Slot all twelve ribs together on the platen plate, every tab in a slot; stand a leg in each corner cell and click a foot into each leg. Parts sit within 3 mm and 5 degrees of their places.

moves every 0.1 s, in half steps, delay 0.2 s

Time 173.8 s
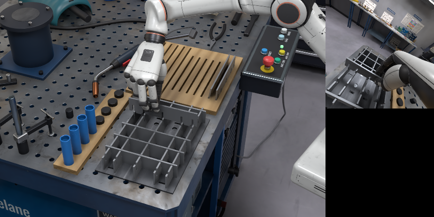C539 R494754572505600491462494408000t522556676i534576678m509577677r486560580l469560573e589665568

R504506499t505530488r500501499
R503510501
R503512501
R503514501
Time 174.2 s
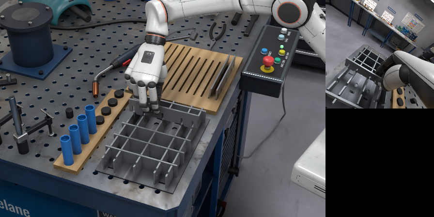C539 R494756572504600493462495407000t522556676i534576678m509577677r486561579l469560572e589665568

R504518500
R504520500
R504518500
R504518499
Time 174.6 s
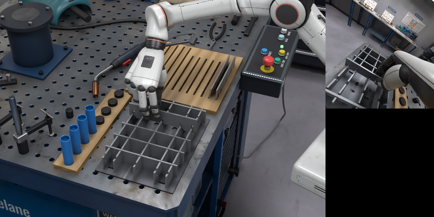C539 R494761572504600493462495407000t522556676i534576678m509577677r486561579l469560572e587666568

R502520499
R503520501
R505516502
R505508502
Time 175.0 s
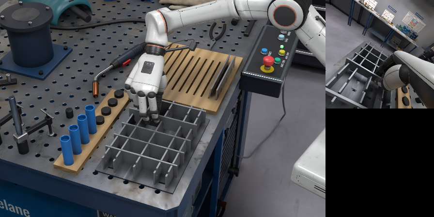C539 R494766572504600492463495407000t522556676i534576678m509577677r486561579l469560572e586668569

R505506502
R505504502
R504504500
hold
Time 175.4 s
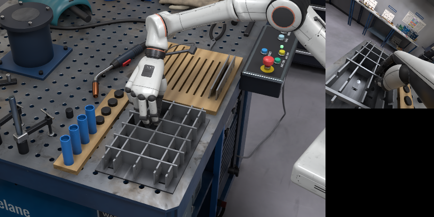C539 R494768572504600492462494407000t522557676i534577678m509577678r486561579l469560572e586668569

R504498500500500500500
hold
R505496502
R503496501
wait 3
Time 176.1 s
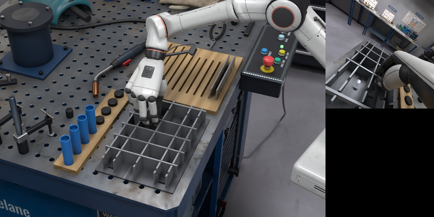C539 R494768572504600492463494407000t522556676i534577678m509577678r486561579l469560572e586668569

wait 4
Rt505528489m498488494
R503498501t502514495i498492497m499494497
Rt500499500i500501500m501500500
Rm501501500
Rt500498500i500502500m500501500
Rt500498500i500502500m500502500
Rt500497500i500503500m500503500
Rt500497500i500503500m500504500
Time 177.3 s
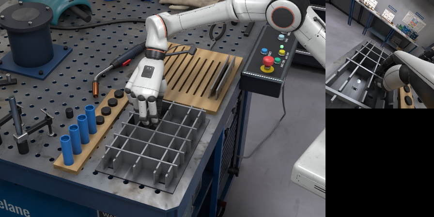C539 R494768572504600492462494407004t522554677i534579679m510579678r486561579l469560572e586669569

Rm500502500r500499501l500499501
Rr500498506l501497504
Rm499500500r500498505l502496506
R504492499r500498510l501499506
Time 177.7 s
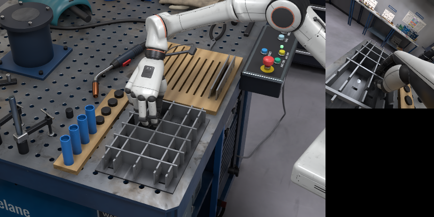C539 R494768572504600492462495407010t522551677i534582679m510583678r486559581l469559574e585669569

R504482500l500499503
R504468500r500500505l500500502
R503454503r500500503l500500502
R515446516500504500500r500500503l501500502
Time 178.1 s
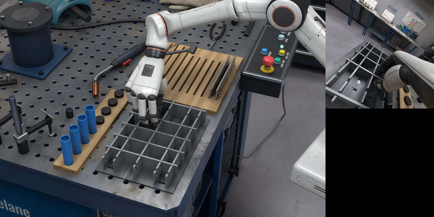C539 R494765572504600492462494407010t522551677i534582679m509583678r486558590l469556580e587667569

R532446537500512500500l500500502
R545458549500522500500l500500502
R549476554502532499500l500500502
R547492554503536497500l501500502
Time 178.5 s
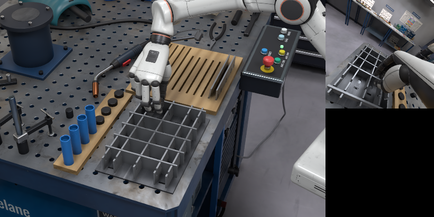C539 R499755579503600492454495411010t522551677i534582679m509583678r486558593l469556582e594660569

R546496551503536497500
R545498549504536499500l501499501
R545498549504536499500
R542498548504534499500
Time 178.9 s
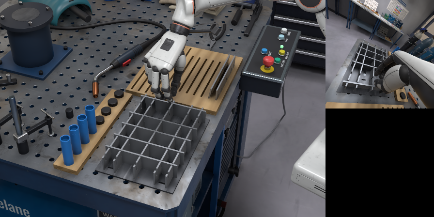C539 R509754590503600493431497427010t522551677i534582679m509583678r486557593l470556584e605652569

R543498550504536499500
R545498549504536499500
R544498547504536499500
R542498548504536499500
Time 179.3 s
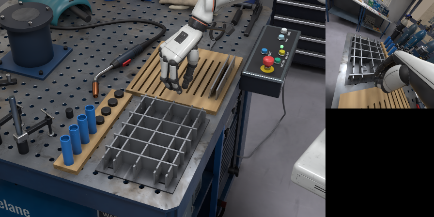C539 R518754601502600494414499449010t522551677i534582679m509583678r486557593l470555584e614647567

R543496550503536497500
R542496548505536496500
R544498547506536498500
R544498547506534498500
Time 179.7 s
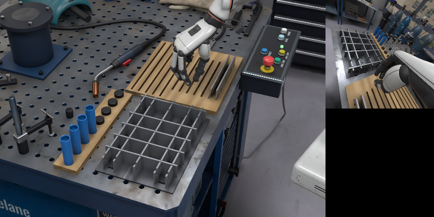C539 R527754612502600495403501475010t522551677i534582679m509583678r486557593l470555584e622643565

R543498550506536498500
R542498548504536499500
R542498548503536497500
R543498550505536496500
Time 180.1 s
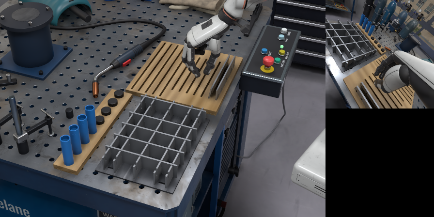C539 R536754623502600496400502502010t522551677i534582679m509583678r486557593l470555584e628640562

R542498548506534498500
R546498551506532498500
R551498557503528497500
R547504553503518497500
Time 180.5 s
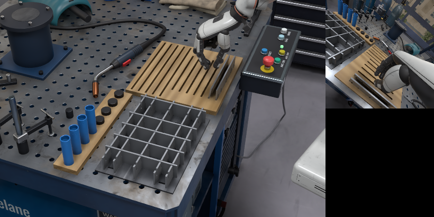C539 R545754634502600498404503529010t522551677i534582679m509583678r486557593l470555584e632639560

R532510539
R519512521
R507512508502500499500
R502510499
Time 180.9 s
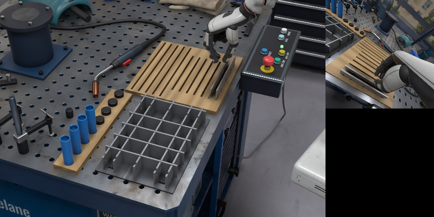C539 R553756643503600498407503537010t522551677i534582679m509583678r486557593l470555584e633639563

R501506497
R501502497
hold
hold
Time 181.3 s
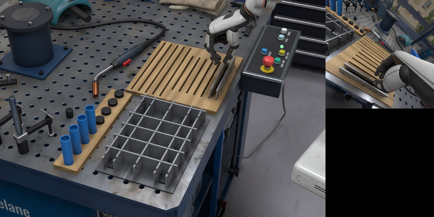C539 R553758643503600499407503537010t522551677i534582679m509583678r486557593l470555584e632639563

hold
hold
hold
R499500498
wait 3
R504514499
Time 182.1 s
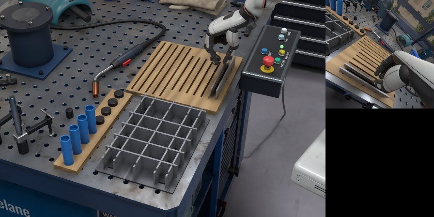C539 R552758643503600499407503537010t522551677i534582679m509583678r486557593l470555584e632640563

R506530498
R504538499
R498534501
R498526501
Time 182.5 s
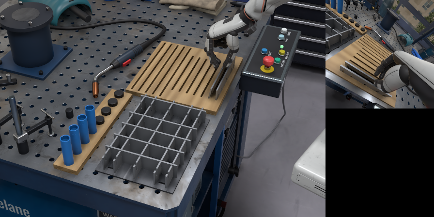C539 R553763643503600499407504537010t522551677i534582679m509583678r486557593l470555584e631641566

R497516499
hold
hold
hold
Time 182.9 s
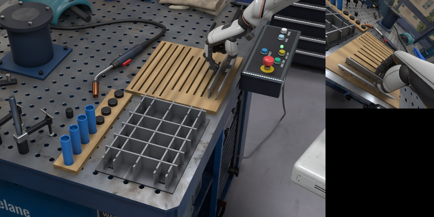C539 R552767643503600499407504537010t522551677i534582679m509583678r486557593l470555584e629642568

Rt500503500i499496500m500497500
Rt500505500i499493500m500495500
Rm500495500
Rt499500500i500494499m500495500
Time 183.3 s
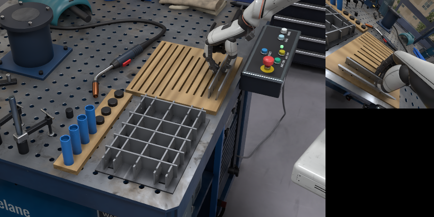C539 R552767643503600499407503537006t522553677i534579679m509580678r486557593l470555584e629642568

Rt500501500i500497499m500499500
R502498499t501513496i499493497m500495497r500500498l500500499
R502496499t502526491i497489496m499491495r500500496l500500496
R502490499t503533487i496485494m499487493l501501496
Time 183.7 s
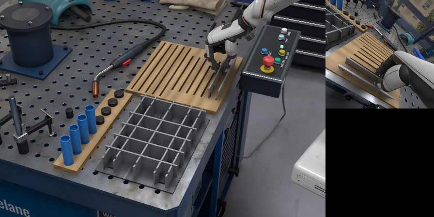C539 R552767643503600499407503537002t522553677i534576678m509577678r486557593l470555584e629642568

R500480500t503531487r500500496l501501496
R502468499502500506500i496483493m499486493r500500496l501501496
R504462499504500509500r499500496
R506462498504500511500r499501496l500501497
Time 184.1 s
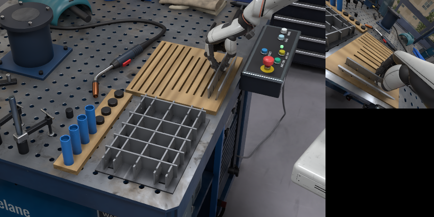C539 R552764643502600500407502537000t521556676i533576679m509576677r486557588l470556579e631641566

R504466499504500509500r500501496l500501497
R502472499500500506500
R502480499500500504500r500501496l500501497
hold
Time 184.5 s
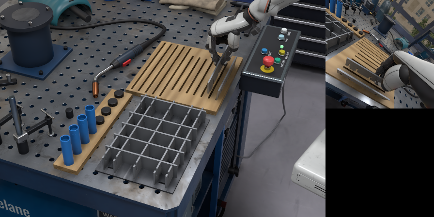C539 R552758643495600502407495537000t521556676i533576679m508576677r486558583l470558575e634639562

hold
Rr499502498l500501499
hold
R501492497
R501476497
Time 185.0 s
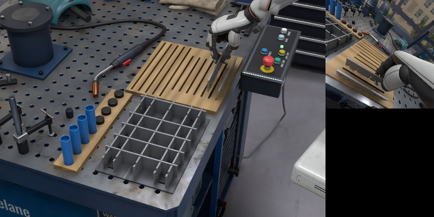C539 R552757643494600503407494537000t521556676i533576679m508576677r486560580l469559573e634639561

R500456496
R492436484
R480430465
R464446441497494499500
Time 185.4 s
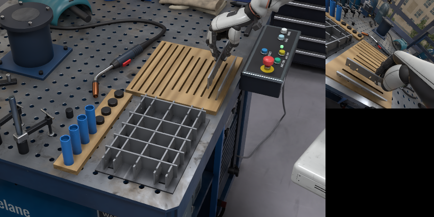C539 R552751643494600503407494537000t521556676i533576679m508576677r485560580l469559572e637637557

R451470420497486499500
R444488412497476499500
R444494412496468500500
R448496417496464501500
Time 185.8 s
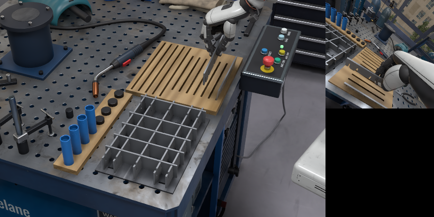C539 R543742629495600502405495530000t521556676i533576679m508576677r485560580l469559572e638636551

R450496421496464501500
R450496421496464500500
R450498421494462500500
R450496421494462502500
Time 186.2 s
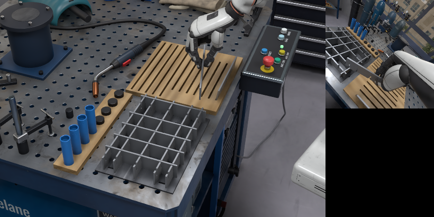C539 R531742611496600500400496504000t521556676i533576679m508576677r485560580l469559572e635636551

R450496421494462500500
R450496421494464500500
R450498421494464500500
R447496420494462502500
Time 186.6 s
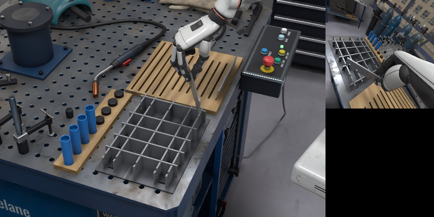C539 R520742593498600497403497476000t521556676i533576679m508576677r485560580l469559572e628638553

R447496420494462502500
R449496419494462500500
R449496419494462500500
R450496421496464500500
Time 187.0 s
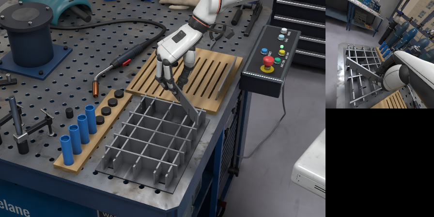C539 R508742575500600494414497450000t521556676i533576679m508576677r485560580l469559572e617642555

R450496421496464500500i496482493m500487494r500501499
R450496421494464500500
R450496421494464500500
R450496421494464500500
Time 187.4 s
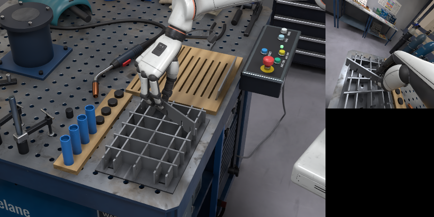C539 R497742558503600493431498428000t521556676i533576679m509576677r486560579l469559572e604648555

R449496419496464500500
R448498417496468500500
R446502412496474500500
R452518422496484501500
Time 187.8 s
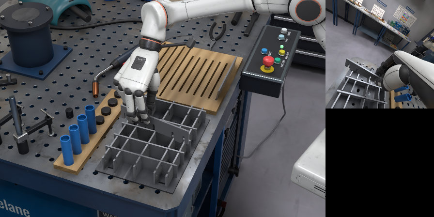C539 R485742540506600493453496412000t521556676i533576679m510576677r486561579l469559572e589659553

R462532436496492501500
R480538465
R494534490499500503500
R503522501t504531487
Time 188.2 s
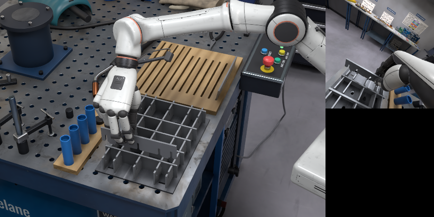C539 R476747524508599492464495407000t521556676i533576679m510576678r486561579l469559572e578670549

R505512502
R503506503
R503502501
hold
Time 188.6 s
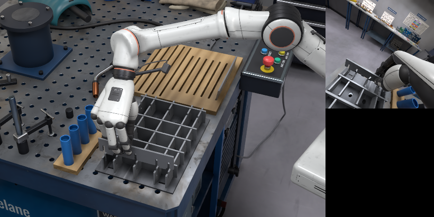C539 R475753524507599492464495407000t521556676i533576679m510576678r486561579l469559572e578670549

hold
hold
hold
R503494501499500498500
R505494502
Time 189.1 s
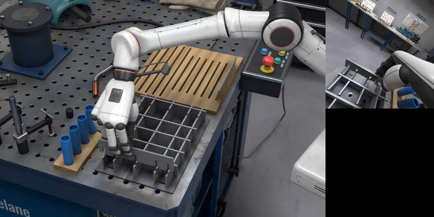C539 R475754524507599492464495407000t521556676i533576679m510576678r486561579l469559572e578670549

hold
hold
hold
Rt505531487
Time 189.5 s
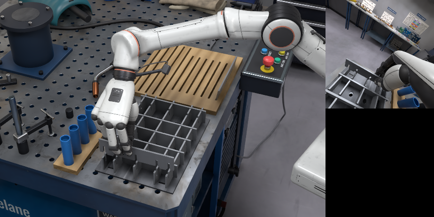C539 R475754524507599492464495407000t522556676i533576679m510576678r486561579l469559572e578670549

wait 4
R503494501500502500500
R502496499
R504496499499502503500
R504498499499502503500
R504500500501502502500
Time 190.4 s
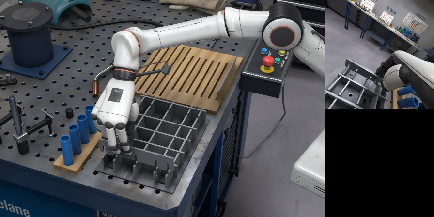C539 R475754524506599491463494407000t522556676i533576679m510576678r486561579l469559572e579669549

R503506501
R502510499
R502512499
R504516500
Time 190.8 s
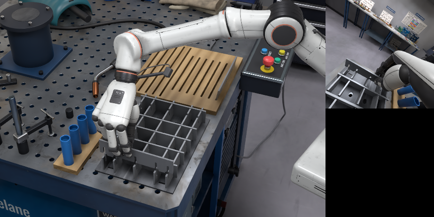C539 R475756524505600492462494408000t522556676i533576679m510576678r486561579l469559572e579669549

R504518500
R503518501
R503518501
R504518500
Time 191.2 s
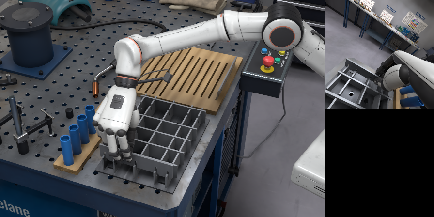C539 R475761524505600492462494408000t522556676i533576679m510576678r486561579l469559572e578670549

R504518500
R503518501
R503516503
R503510503
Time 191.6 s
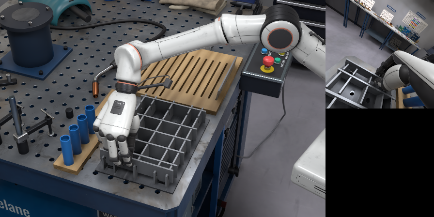C539 R475766523505599492462494408000t522556676i533576679m510576678r486561579l469559572e577672549

R505506502
R503502503
R503500503t506530487
hold
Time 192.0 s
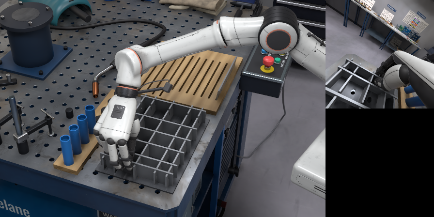C539 R475768523505599491462494408000t522556676i533576679m510576678r486561579l469559572e576673549

hold
R503498501t504523491i498487494m498490495
R502496499t501508498i499495499m499496499
R502488499t500499500i500501500m500501500
R503480501t500499500i499501500m501501500
R503476501t500499499i499502499m501502499
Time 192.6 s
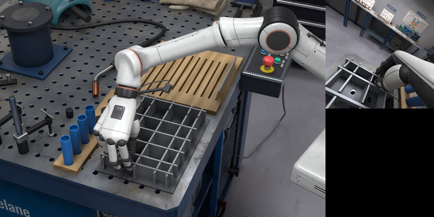C539 R475768523505599492462494408001t522554677i533577679m510577678r486561579l469559572e576673549

R504474500t500499500i499502500m500502500
R504466500t500497500i500503500m500503500
R507454506t500497500i500503500m500503500
R524452529500504500500t500498500i501504500m499502500r500498506l501497504
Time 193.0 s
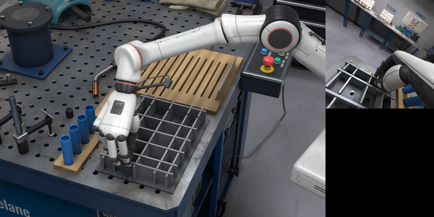C539 R475762523505599491462494408006t522553677i532579679m510580678r486561579l469559572e578671549

R544460556500508500500i501502499m499501500r500498505l500498504
R557474574500516500500r500497510l501497508
R563488583501524497500l501500505
R563496585503530497500r500500505l501499503
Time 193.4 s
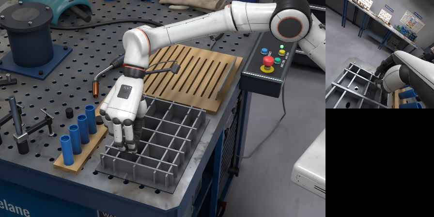C539 R483754534504600491456494411010t521550677i533582678m509582678r486558585l469557577e586661552

R563498583503534497500r500500503l501500502
R562498581503536497500r500500503l500500502
R561498579505536496500r500500503l500500502
R561498579506536498500r500500502l500500503
